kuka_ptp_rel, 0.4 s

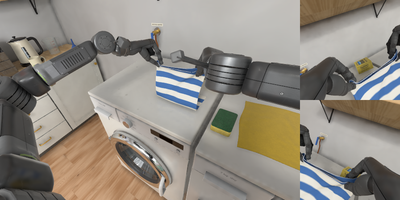R joints 116 1 -96 86 -142 58 -79, 594 199 173, 41 41 -82, 86 13 50, 0, tips 14 39 125, 24 50 126, 7 51 126, -10 43 56, -22 42 51. L joints 117 77 -96 93 112 -36 0, 596 365 175, 36 -40 -84, -87 17 -45, 0, tips 15 -39 126, 23 -50 125, 8 -50 127, -10 -43 56, -22 -42 51. Torso joints 183. Head 36 32. Camera 149 56 425, 59 50 -63, 58 -81 -10

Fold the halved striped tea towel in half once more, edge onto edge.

R: PTP_REL {A1 -2.89, A2 -1.56, A3 -3.82, A4 11.50, A5 -9.68, A6 11.82, A7 10.61}
L: PTP_REL {A1 -6.73, A2 10.99, A3 -0.93, A4 12.38, A5 2.57, A6 9.70, A7 -9.03}
